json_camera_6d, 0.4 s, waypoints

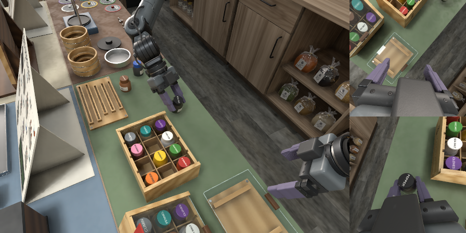R 6 -44 776, 46 83 33, -67 56 -48, 42. L 239 122 484, -37 40 84, 54 -64 54, 94. Base. Camera 1415, 1 -64 -77
{"right": {"position": [0.006, -0.044, 0.776], "rotation": [0.580, -0.002, -0.815, -0.673, 0.563, -0.480], "gripper": 0.042}, "left": {"position": [0.239, 0.122, 0.484], "rotation": [-0.757, -0.654, -0.021, 0.540, -0.642, 0.544], "gripper": 0.094}, "base": [0.000, 0.000, 0.000]}

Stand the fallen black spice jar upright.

{"right": {"position": [0.008, -0.040, 0.780], "rotation": [0.450, -0.124, -0.884, -0.731, 0.518, -0.444], "gripper": 0.038}, "left": {"position": [0.239, 0.122, 0.484], "rotation": [-0.757, -0.653, -0.021, 0.540, -0.642, 0.544], "gripper": 0.094}, "base": [0.000, 0.000, 0.000]}
